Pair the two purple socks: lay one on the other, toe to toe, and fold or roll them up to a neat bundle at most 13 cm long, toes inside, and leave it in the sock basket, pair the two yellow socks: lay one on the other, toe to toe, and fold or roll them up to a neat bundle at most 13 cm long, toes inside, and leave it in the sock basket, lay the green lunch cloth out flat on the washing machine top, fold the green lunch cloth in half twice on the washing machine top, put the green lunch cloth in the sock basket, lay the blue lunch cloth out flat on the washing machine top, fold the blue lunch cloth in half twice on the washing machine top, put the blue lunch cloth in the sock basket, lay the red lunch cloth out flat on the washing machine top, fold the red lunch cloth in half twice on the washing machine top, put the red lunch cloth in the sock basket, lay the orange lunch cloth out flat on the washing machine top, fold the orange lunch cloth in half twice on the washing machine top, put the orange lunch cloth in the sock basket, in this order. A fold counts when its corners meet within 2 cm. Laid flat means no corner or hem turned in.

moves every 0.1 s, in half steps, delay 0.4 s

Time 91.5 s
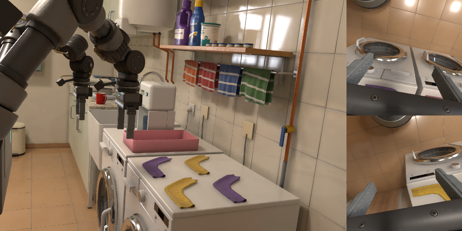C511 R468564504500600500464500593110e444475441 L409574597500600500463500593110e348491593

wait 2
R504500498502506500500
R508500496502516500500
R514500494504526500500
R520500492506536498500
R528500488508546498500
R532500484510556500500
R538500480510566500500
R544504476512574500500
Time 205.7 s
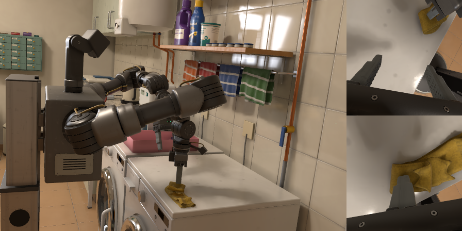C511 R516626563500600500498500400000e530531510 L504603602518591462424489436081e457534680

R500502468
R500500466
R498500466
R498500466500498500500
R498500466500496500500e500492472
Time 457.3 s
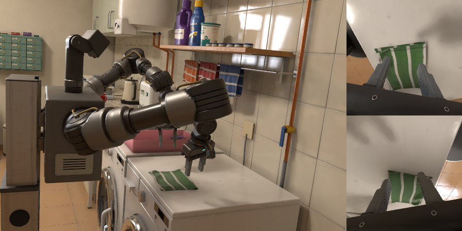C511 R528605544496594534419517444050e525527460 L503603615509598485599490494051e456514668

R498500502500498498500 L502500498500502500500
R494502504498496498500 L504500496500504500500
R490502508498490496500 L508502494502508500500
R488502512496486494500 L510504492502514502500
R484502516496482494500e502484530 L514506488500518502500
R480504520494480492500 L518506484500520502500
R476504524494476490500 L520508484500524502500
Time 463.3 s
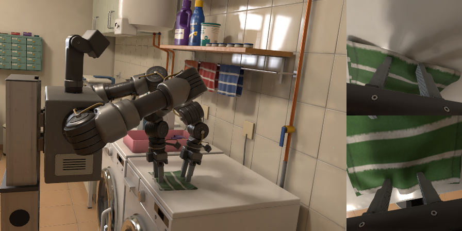C511 R496630583511599504536500407047e516526537 L524630591484598494537500407047e486532626

hold
hold
hold
hold
hold
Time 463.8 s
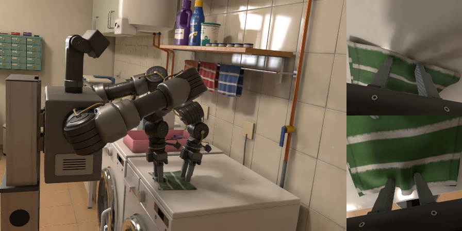C511 R496630583511599505536500407036e516526537 L524630591484598494536500407043e486532626

R500502498500500500494 L500502500500500500496
hold
hold
hold
R500502500498500500495 L500500500500500500493
hold
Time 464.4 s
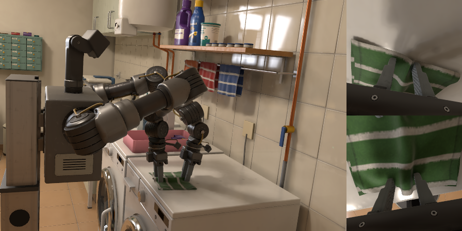C511 R496630583511599505536500407030e516526537 L524630591484598494537500407032e486532626

hold
hold
R500502500500500500494 L500500500500500500496
hold
hold
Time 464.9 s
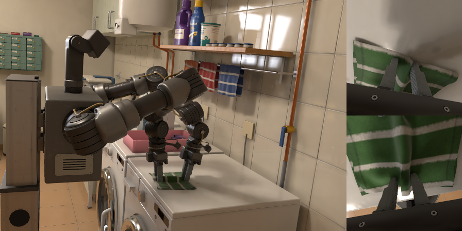C511 R496630583511599504536500407025e516526537 L524630591484598494537500407025e486532626

hold
R500502498500500500495 L500502500500500500494
hold
hold
hold
R500502500500500500495 L500500500500500500495
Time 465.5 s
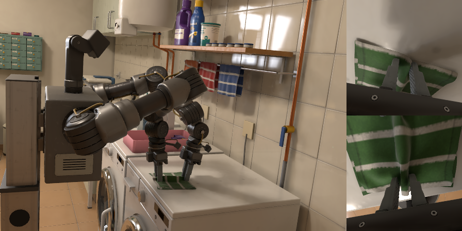C511 R496630583511599504536500407015e516526537 L524630591484598494536500407015e486532626

hold
L500502500
hold
R502502500498500500494 L500502500500500500496
R502502500498500500494
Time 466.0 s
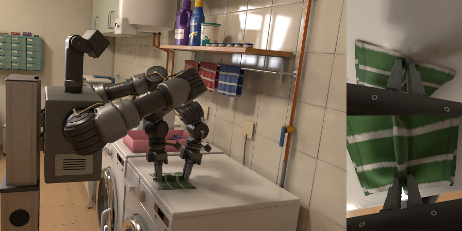C511 R496630583511599505536500407012e516526537 L524630591484598494536500407011e486531626

R500502500500500500497
hold
R500502500500500500495
hold
hold
hold
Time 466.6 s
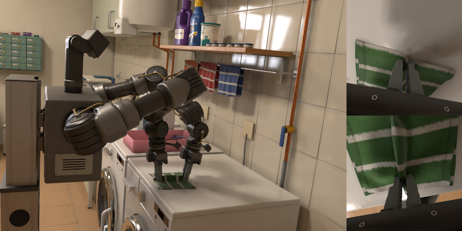C511 R496630583511599504536500407010e516526537 L524630591484598494537500407008e486531626

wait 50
R502500500 L502500500
R502496500 L502496500
R502488500 L502490500
R502482500 L502482500
R502476498 L504476500
R502472498 L504474498
R504472498 L504474498
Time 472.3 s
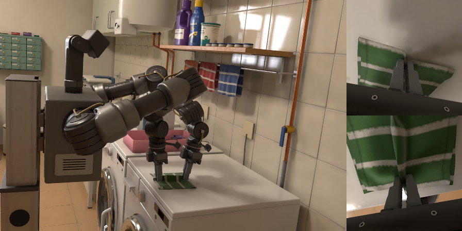C511 R497630583511599504536500407009e516525537 L524629591484598494536500407005e485531626

R504474498 L504474498
R504474496 L504474498
R504474496 L504474496
R506472492 L506470494
R508470492 L508470492
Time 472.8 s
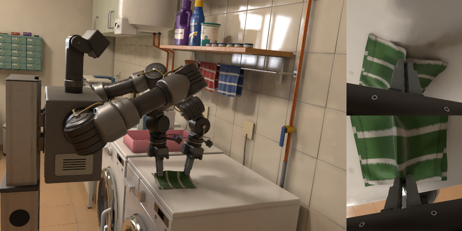C511 R497623582511599504536500407009e515521534 L525623591484599494537500407004e484527625

R510470490 L510470490
R510470490 L510470488
R510470488e496474476 L510470488
R510472488e496476476 L510472486
R510476486e496480478 L510476486
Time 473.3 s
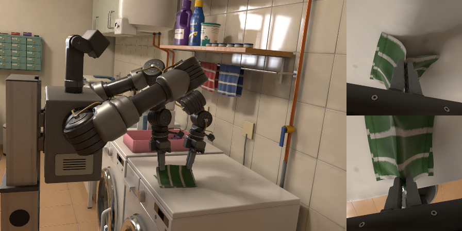C511 R499616581511599504536500407009e515516529 L526616589484598494537500407004e483523622

R510480486 L510480486
R510482484 L510482486
R510484484 L510484484
R512484482 L510484480
R512486478 L512484478
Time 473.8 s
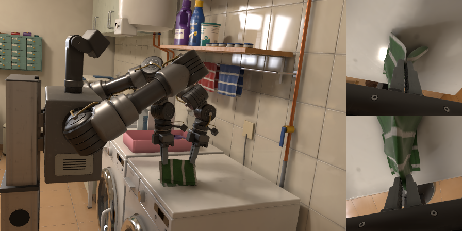C511 R501609578511599504536500407009e514511523 L529609586484598494536500407004e482521616

R512486476 L512486478
R512488478 L512488478
R512488480 L512490480
R510490482 L510490482
R506492486 L506494486
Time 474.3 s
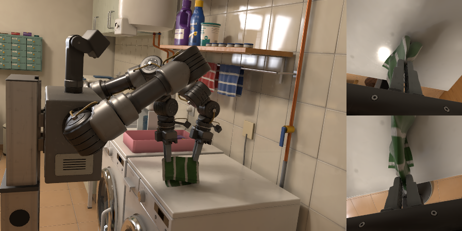C511 R504605573511599504536500407009e515508517 L532605581484598494536500407004e482520609

R504496492 L504496492
hold
R502500500 L502498500
R500500500
hold
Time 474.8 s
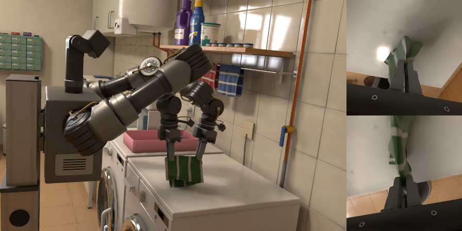C511 R507603568511599504536500407009e516507512 L534603577484598494537500407004e482521604

hold
hold
hold
hold
hold
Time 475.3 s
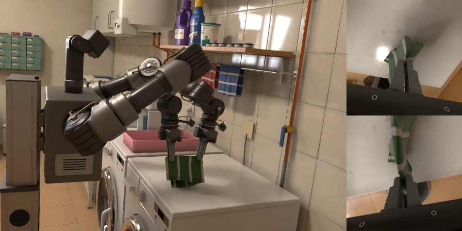C511 R507603568511599504536500407009e516507512 L535603577484598494537500407004e482521603

hold
R500502498 L500504500
R500506498 L500506498500500498500
R500510496 L500510496502500494500
R500514496 L500514494502500492500
R500516494 L498518494502500492500
R500518494 L500518494504500492500
R500518494 L500518496504500494500
R500518496 L500518496502500496500
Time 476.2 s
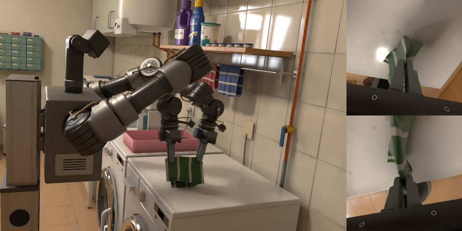C511 R507604568511599504536500407009e517508512 L535604576486599495537500407004e482522605

R500516496 L500518496
R500516498 L500516498
R500516500 L502516498
R500518498 L502516498
R500516498 L500516498
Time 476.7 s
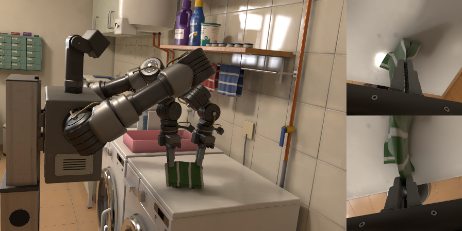C511 R507609566511599504536500407009e519511512 L535609575491600497537500407004e483523606

R500514498 L500516500
R500510500 L500512500
R500506500 L500506500
hold
hold
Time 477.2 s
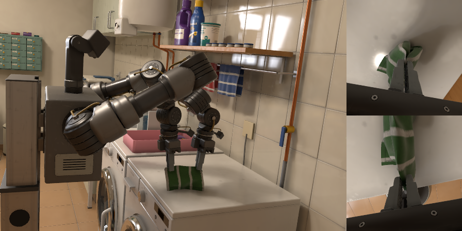C511 R507613566511599504536500407009e520514513 L535613574491600497537500407004e484525606

hold
L500500500
hold
L500500500500500500506
hold
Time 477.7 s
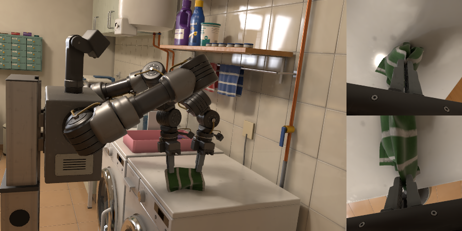C511 R507614566511599504536500407009e520515514 L535614574491600497537500407004e484526606

hold
hold
L500498502500500500510
hold
L498496502500500498510
L498496502
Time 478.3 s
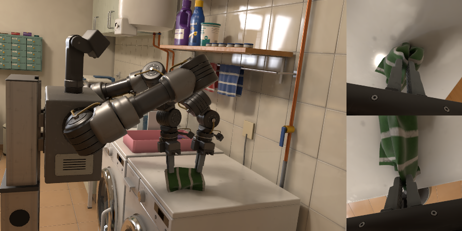C511 R507614566511599504536500407009e520515514 L535614574491600497537500407010e484526606

L498494504500500500503
L496488506
R500502500 L496482508500500500504
R500502498 L494472512
R500502496 L494466514500500500503
